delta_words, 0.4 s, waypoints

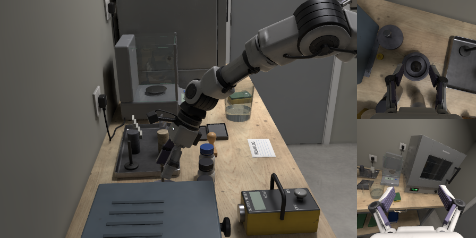R 575 200 1524, -96 7 28, 24 -35 91, 96. L -57 521 836, -47 87 -11, -22 0 97, 60. Camera 1527, -1 42 91, 100 4 0

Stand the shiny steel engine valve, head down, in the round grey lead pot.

R right 1 tipaway 0 L right 31 up 72 away 7 tipaway 0
